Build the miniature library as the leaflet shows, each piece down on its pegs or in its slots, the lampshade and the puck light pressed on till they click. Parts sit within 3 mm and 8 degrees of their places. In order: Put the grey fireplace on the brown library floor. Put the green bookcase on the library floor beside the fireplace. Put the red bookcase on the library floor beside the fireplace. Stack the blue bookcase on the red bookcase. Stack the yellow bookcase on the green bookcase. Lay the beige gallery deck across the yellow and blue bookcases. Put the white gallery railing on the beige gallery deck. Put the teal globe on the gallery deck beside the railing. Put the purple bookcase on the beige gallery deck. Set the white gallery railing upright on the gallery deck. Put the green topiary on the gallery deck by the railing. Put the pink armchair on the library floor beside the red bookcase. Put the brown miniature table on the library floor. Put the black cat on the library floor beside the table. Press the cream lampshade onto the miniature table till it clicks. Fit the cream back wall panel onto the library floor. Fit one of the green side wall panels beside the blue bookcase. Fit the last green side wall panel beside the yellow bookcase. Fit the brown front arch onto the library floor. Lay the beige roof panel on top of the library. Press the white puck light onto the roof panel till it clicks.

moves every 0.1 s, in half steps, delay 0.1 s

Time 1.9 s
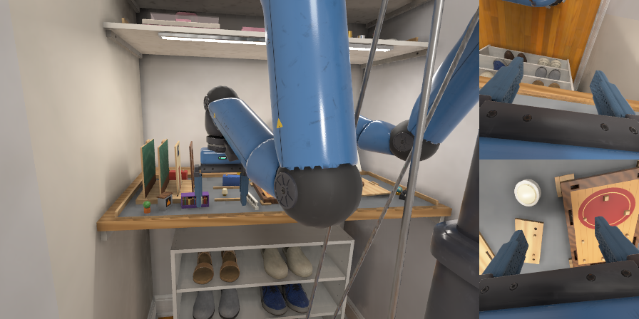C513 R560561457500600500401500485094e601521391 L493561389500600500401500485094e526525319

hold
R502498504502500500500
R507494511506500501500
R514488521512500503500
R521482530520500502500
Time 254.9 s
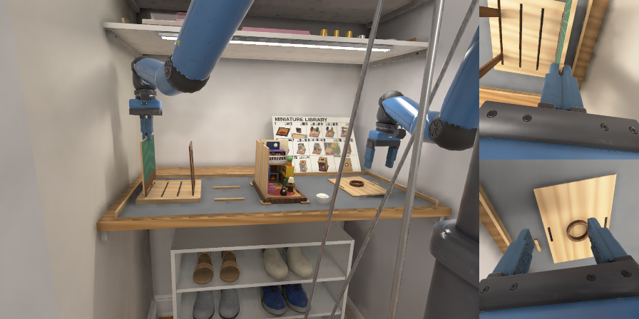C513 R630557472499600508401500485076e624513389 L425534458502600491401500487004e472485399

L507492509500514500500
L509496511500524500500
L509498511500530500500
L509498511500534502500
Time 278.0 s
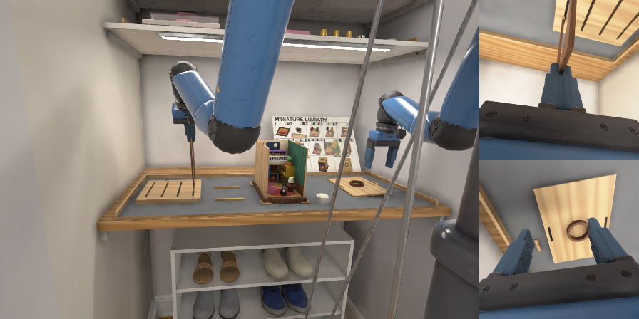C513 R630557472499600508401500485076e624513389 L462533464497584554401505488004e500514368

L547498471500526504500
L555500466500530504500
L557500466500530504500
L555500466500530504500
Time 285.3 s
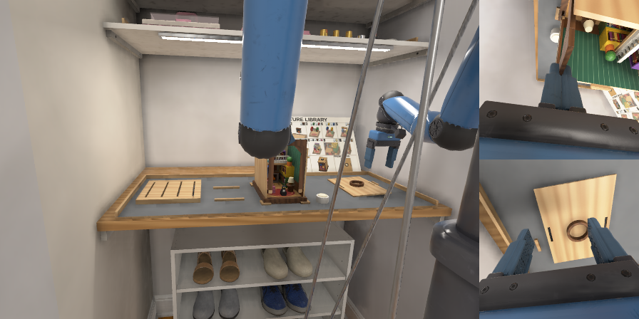C513 R630557472499600508401500485076e624513389 L543531444553584508485500599004e514515367

hold
L500500498
hold
hold
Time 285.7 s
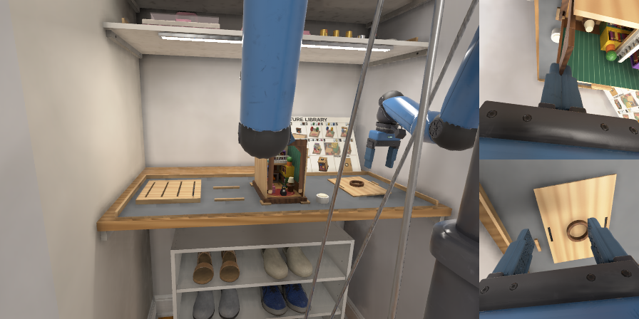C513 R630557472499600508401500485076e624513389 L543531444553584508486500599004e514515367

hold
L502500502
L504502502500502500500
L502504502
L500504500
L498506498
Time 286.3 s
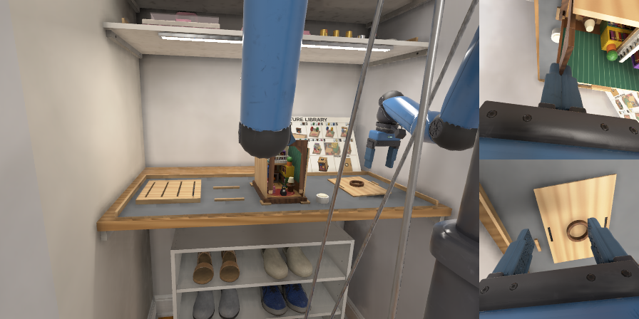C513 R630557472499600508401500485076e624513389 L543532444553584507487500599004e514515367

L498508498
L500508500
L500508500
L500508500
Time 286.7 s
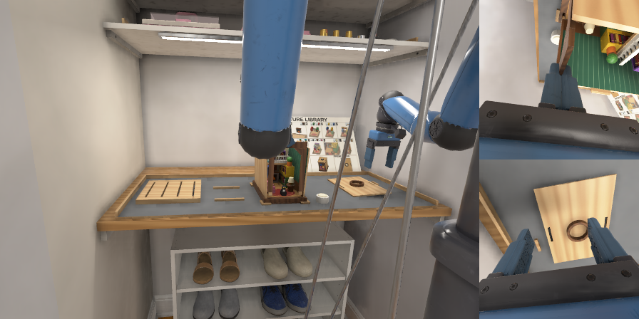C513 R630557472499600508401500485076e624513389 L543534444553584507487500599004e514516366

hold
L500502500
hold
hold
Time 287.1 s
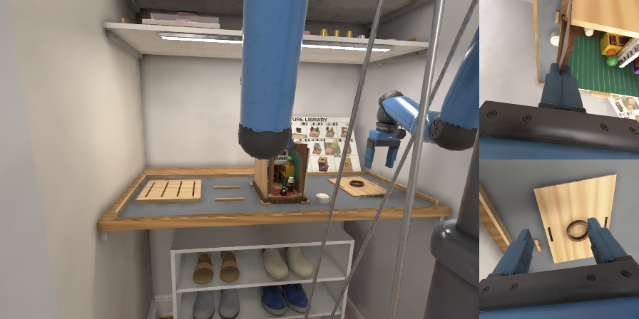C513 R630557472499600508401500485076e624513389 L543535444553584507487500599004e514516366

hold
L502500498498498500500
hold
hold
hold
